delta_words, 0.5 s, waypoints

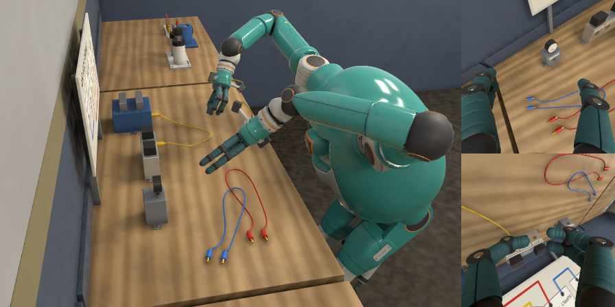R -62 707 1427, -27 75 -60, 35 -51 -79, 24, tips 0 -21 129, 12 20 131, -12 20 130. L -30 618 1014, -74 67 6, 31 26 91, 126, tips 0 75 145, 12 -74 147, -12 -74 147. Base. Camera 859, 0 51 86, 100 0 0

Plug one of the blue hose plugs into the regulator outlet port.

R left 2 near 3 tipaway 0 close 1t500500500i500500500m500501500 L left 2 down 1 near 2 tipaway 0 B544542621
